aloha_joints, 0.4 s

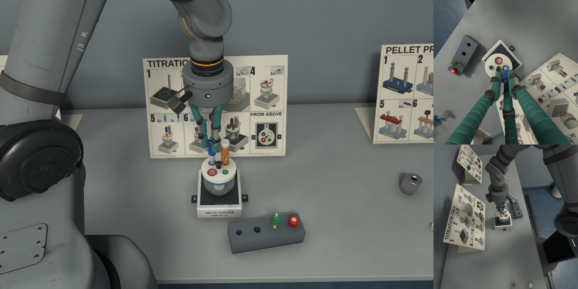R joints -18 58 32 114 -11 40 -50, 473 -168 197, 0 0 -100, 0 100 0, 16. Torso joints 911. Base. Camera -68 -196 702, 73 2 -69, 0 -100 -3
[-0.320, 1.007, 0.553, 1.984, -0.184, 0.705, -0.868, 0.13, 0.911, 0.000, 0.000, 0.000]

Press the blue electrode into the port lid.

[-0.327, 1.015, 0.586, 1.990, -0.172, 0.657, -0.855, 0.06, 0.911, 0.000, 0.000, 0.000]
